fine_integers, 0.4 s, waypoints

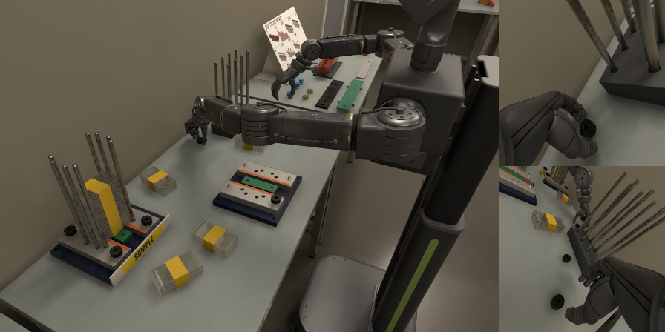R 497 -310 88, 0 0 -100, 78 63 0, 45, tips 13 11 105, 17 69 105, 3 69 105, -11 69 102, -23 71 91. L 700 15 20, 0 0 -100, -88 47 0, 42, tips 13 -12 104, 20 -67 106, 5 -66 105, -9 -33 56, -18 -33 50. Base. Camera 103 882 691, 33 -72 -61, -91 -42 1
49660,-31005,8772,13486,28373,57,4539,1264,1069,10479,1737,6862,10541,332,6874,10515,-1054,6929,10230,-2321,7080,9146,69999,1490,1993,-16206,26877,-19,4187,1259,-1213,10418,2001,-6670,10574,507,-6648,10471,-854,-3341,5561,-1767,-3267,5024,0,0,0

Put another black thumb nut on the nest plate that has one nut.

49665,-31016,8762,13484,28368,41,4549,1277,1042,10480,1734,6889,10502,335,6831,10528,-1059,6992,10227,-2322,7064,9149,69943,1545,1530,-16196,26865,-19,4073,1256,-1367,10419,2001,-6527,10525,507,-6544,10471,-859,-3337,5551,-1744,-3262,5028,2,-5,-1
